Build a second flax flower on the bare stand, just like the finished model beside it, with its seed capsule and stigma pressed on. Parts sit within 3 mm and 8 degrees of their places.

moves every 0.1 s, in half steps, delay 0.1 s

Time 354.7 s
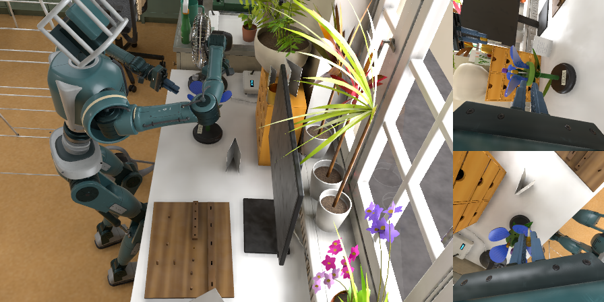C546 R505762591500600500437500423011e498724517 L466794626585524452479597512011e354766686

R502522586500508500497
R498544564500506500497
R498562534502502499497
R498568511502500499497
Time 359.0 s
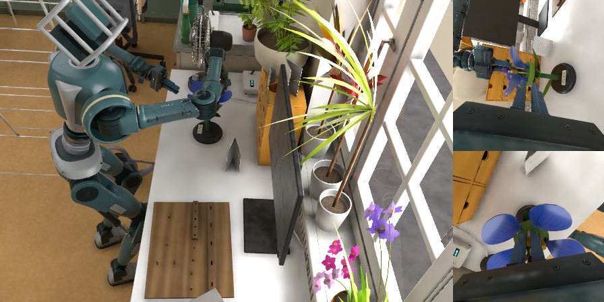C546 R505790610500600500432500426011e496737535 L466794626585524452479597512011e354766686

R500508500499500498497
R501508502500500500497
R501508502500500500497
R500500500500500500497
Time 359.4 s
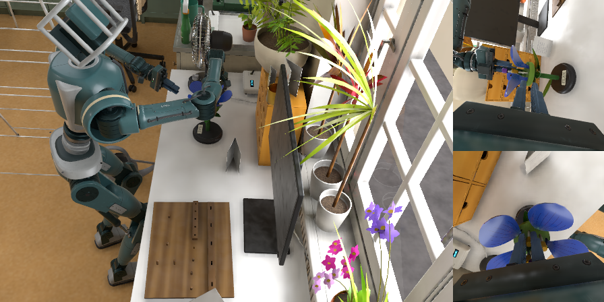C546 R505792611500600500432500426011e496738535 L466794626585524452479597512011e354766686

R500500500500500500497
R500500500500500500497
hold
hold
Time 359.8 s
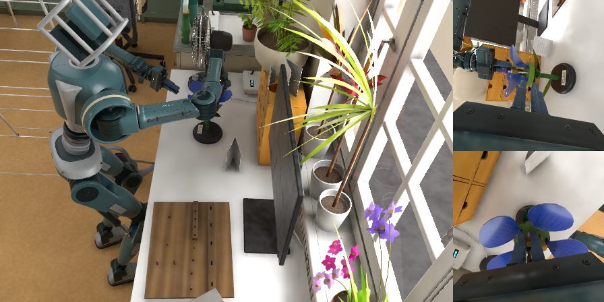C546 R505792611500600500432500426011e496738535 L466794626585524452479597512011e354766686

R500500500500500500497
R500500500500500500497
R500500500500500500497
R500500500500500500497
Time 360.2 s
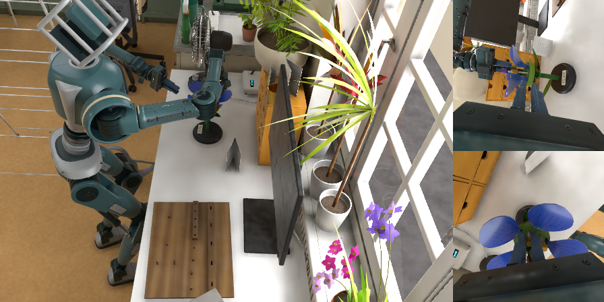C546 R505792611500600500432500426011e496737535 L466794626585524452479597512011e354766686

R500500500500500500497
R500500500500500500497
R501500502500500500509
hold
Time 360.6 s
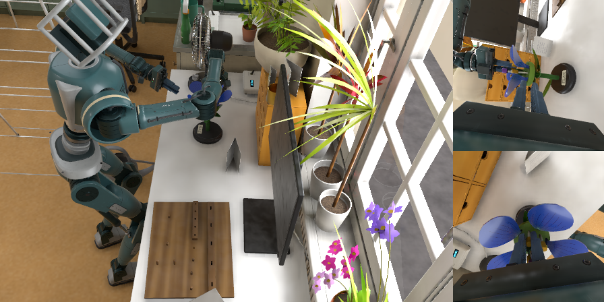C546 R505792611500600500432500426012e496737535 L466794626585524452479597512011e354766686

hold
hold
hold
hold
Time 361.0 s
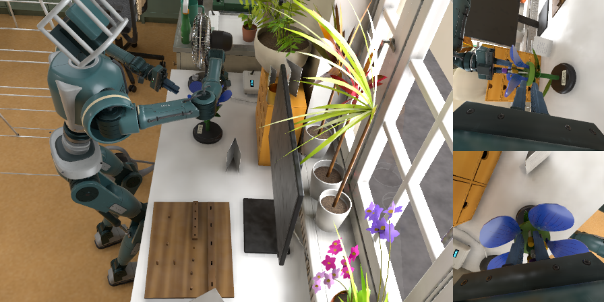C546 R505792611500600500432500426020e496737535 L466794626585524452479597512011e354766686

hold
R499496498
R499488498
R500480500
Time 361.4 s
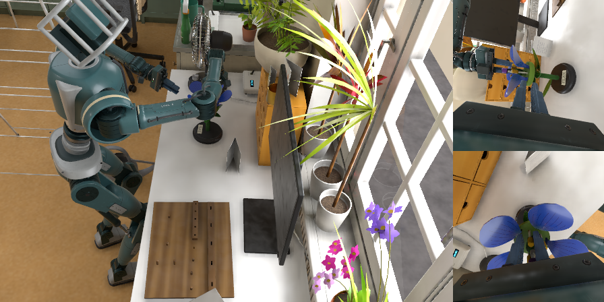C546 R505791611500600500432500426020e496737535 L466794626585524452479597512011e354766686

R501472502
R500462503
R500454503
R500446503
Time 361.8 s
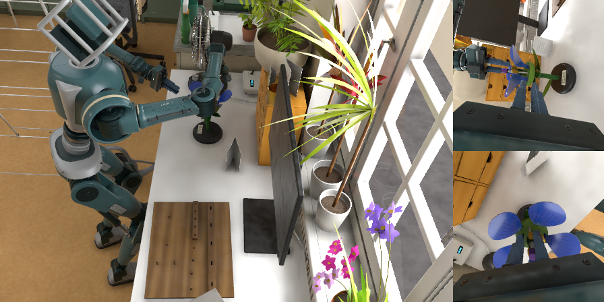C546 R505784611500600500432500426020e496734535 L466794626585524452479597512011e354766686

R500440503
R500442500
R500446497
R500454497
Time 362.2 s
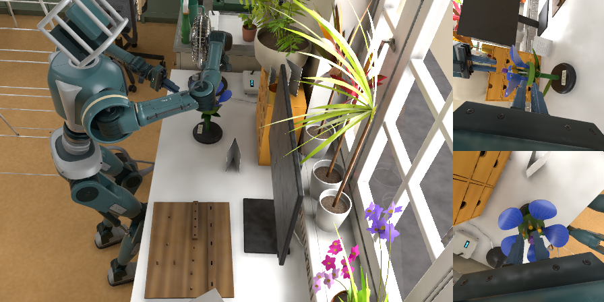C546 R505772611500600500432500426020e495728536 L466794626585524452479597512011e354766686

R500462497
R500468497
R500474500
R500482500
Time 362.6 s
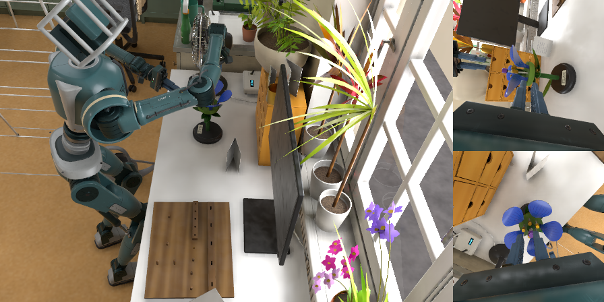C546 R505763611500600500432500426020e494724537 L466794626585524452479597512011e354766686

R500490500
hold
hold
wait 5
R499500496500498500540 L498500501500500500540
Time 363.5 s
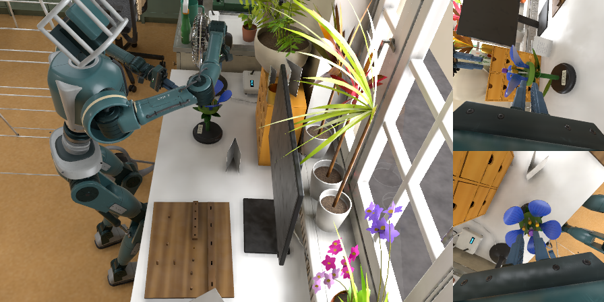C546 R505761611500600500432500426020e494723537 L466794626585524452479597512011e354766686

R497500490500496500540 L497500502500500500540
R494500482500494500540 L492498503500500500540
R491502474500490500540 L491496504500500500540
R489504466500486500540 L489494508500500500540
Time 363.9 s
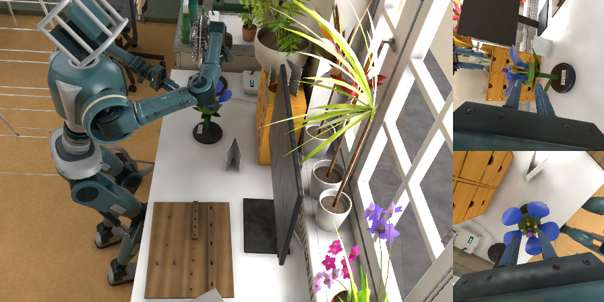C546 R505762609500600500434500425041e494723535 L465794626585524452479597512032e353765687

R489506458500484500540 L486494511500500500540
R487506450500482500540 L480494510500500500540
R484506442500478500540 L477496510500500500540
R482506436498476501533 L475494514500500500540
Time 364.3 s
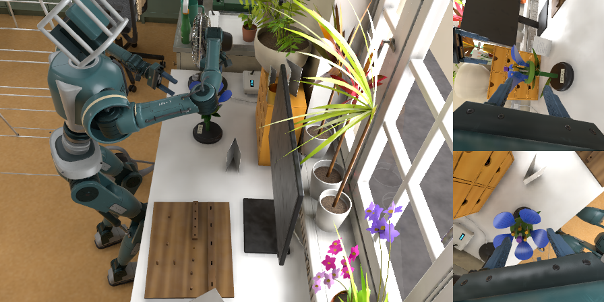C546 R502763599501600500444501417077e497724525 L462793628585524452479597512068e350760687

R483506430498474501500 L474494515500500500533
R479508426500472500500 L472494516
R477508425500470500500 L472492513
R475506426498472501500 L472492513
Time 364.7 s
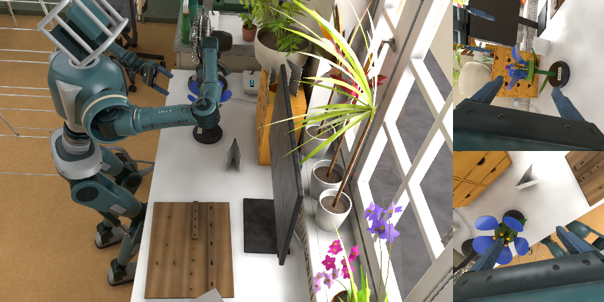C546 R497764584501600500462501408110e498726510 L456791632585524453479597513104e345752687

R478506427498472501500 L472494516
R481506432498474501500 L474494515
R483506438498476501500 L480492513
R485506444498480501500 L481494512
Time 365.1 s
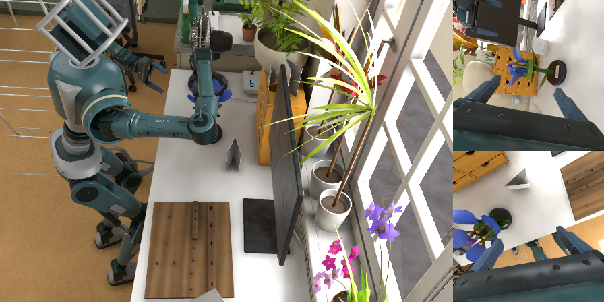C546 R492766568501600500482501402110e497729494 L450790635585524453479597513110e341743687

R487508452500484500500 L483498510
R490506463500486500500 L484498509
R494502472498490501500 L490496507
R496502481498492501500 L494496505
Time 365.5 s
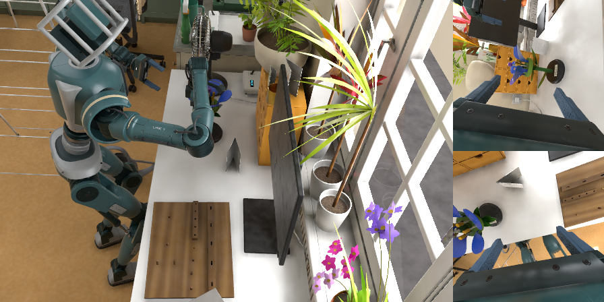C546 R489767558501600501495501400110e493731484 L446789637585524453479597513110e339737686

R496502488 L495498504
R498500494
hold
hold
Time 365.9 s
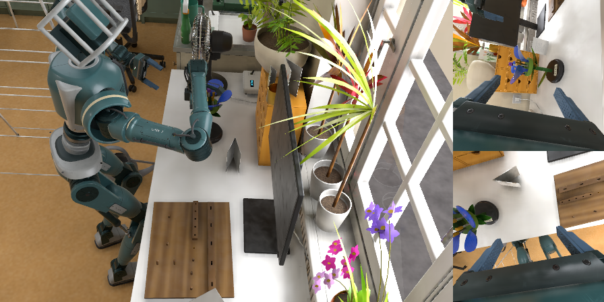C546 R489767554500600500499500400110e492732481 L445788638585524452479597513110e338735685

R500500500
hold
hold
hold
